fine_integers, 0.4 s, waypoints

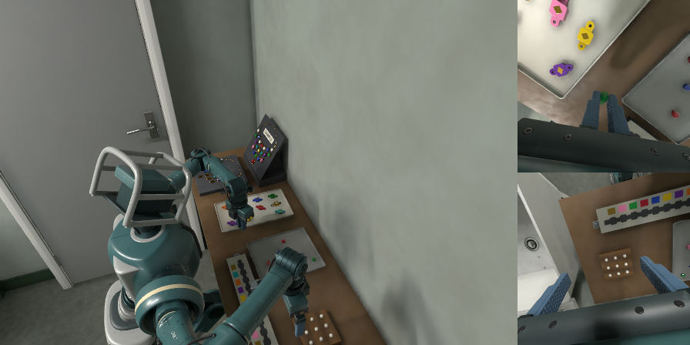R 353 -326 237, 0 0 -100, 0 100 0, 110. L 345 170 66, 1 -1 -100, 47 -88 1, 13. Base. Camera 157 -792 1124, 21 75 -63, 95 -31 -5
35322,-32568,23673,-2,-31415,-29,11000,34522,17015,6627,30384,7558,90,1283,0,0,0

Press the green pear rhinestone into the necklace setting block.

35316,-32564,23678,-2,-31416,-7,11000,32309,32137,6572,31054,4843,1,0,-7,18,0
